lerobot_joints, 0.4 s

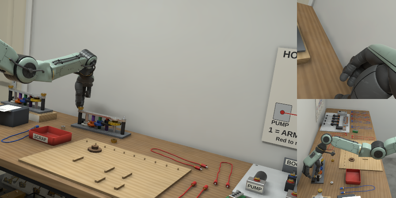R joints 3 54 49 25 -76 -42, 854 57 104, -1 0 -100, 78 63 0, 29, tips 23 33 149, 31 80 150, 8 81 150, -14 49 79. Torso joints 641. Base. Camera -389 -1023 439, 86 48 -17, 50 -86 12
{"j1.pos": 3.0, "j2.pos": 54.2, "j3.pos": 49.5, "j4.pos": 24.5, "j5.pos": -76.0, "j6.pos": -41.7, "grip.pos": 25, "thumb_x.pos": 22.7, "thumb_y.pos": 32.9, "thumb_z.pos": 148.6, "index_x.pos": 31.1, "index_y.pos": 80.5, "index_z.pos": 149.7, "middle_x.pos": 8.2, "middle_y.pos": 81.3, "middle_z.pos": 150.2, "ring_x.pos": -13.5, "ring_y.pos": 48.6, "ring_z.pos": 79.5, "t1.pos": 641.5, "forward.pos": 0.0, "left.pos": 0.0, "turn_left.pos": 0.0}

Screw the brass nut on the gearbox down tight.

{"j1.pos": 4.9, "j2.pos": 57.0, "j3.pos": 43.9, "j4.pos": 26.3, "j5.pos": -74.7, "j6.pos": -46.5, "grip.pos": 26, "thumb_x.pos": 18.8, "thumb_y.pos": 31.4, "thumb_z.pos": 148.3, "index_x.pos": 31.2, "index_y.pos": 80.0, "index_z.pos": 149.7, "middle_x.pos": 8.2, "middle_y.pos": 81.6, "middle_z.pos": 150.1, "ring_x.pos": -13.5, "ring_y.pos": 48.6, "ring_z.pos": 79.5, "t1.pos": 641.4, "forward.pos": 0.0, "left.pos": 0.0, "turn_left.pos": 0.0}
